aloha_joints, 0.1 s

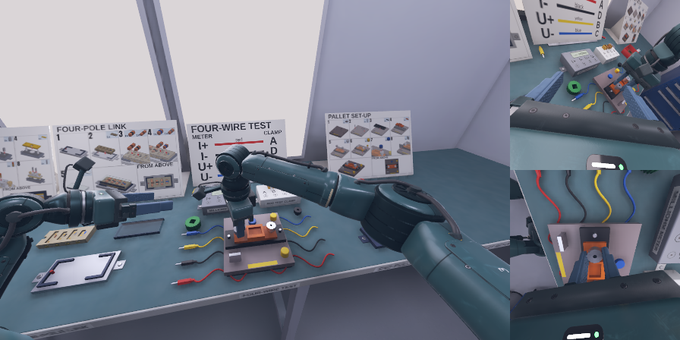R joints 85 -8 -84 69 82 -94 135, 448 117 67, 0 0 -100, 86 51 0, 25. L joints -10 43 34 130 -94 69 -5, 415 311 165, 72 -56 -40, -48 -83 28, 110. Torso joints 247. Base. Camera 118 15 459, 85 14 -51, 17 -99 0
[-0.174, 0.753, 0.599, 2.268, -1.634, 1.207, -0.086, 1.00, 1.475, -0.132, -1.465, 1.199, 1.435, -1.644, 2.352, 0.23, 0.247, 0.000, 0.000, 0.000]

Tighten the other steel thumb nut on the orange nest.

[-0.175, 0.752, 0.598, 2.268, -1.634, 1.206, -0.087, 1.00, 1.467, -0.127, -1.457, 1.205, 1.426, -1.642, 2.639, 0.00, 0.247, 0.000, 0.000, 0.000]
